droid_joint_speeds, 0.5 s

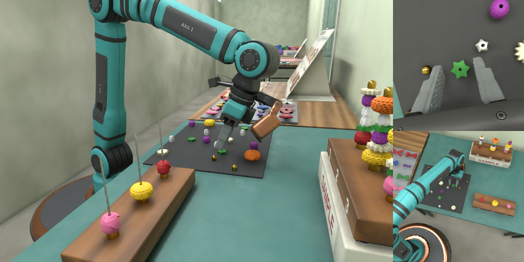R joints 30 8 105 -7 88 -17, 542 -307 40, -37 7 -93, 20 98 0, 38. Camera 583 -982 301, -15 93 -32, 99 15 -4

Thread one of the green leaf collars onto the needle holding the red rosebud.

[0.00, 0.01, 0.03, 0.00, -0.03, 0.00, 0.71]
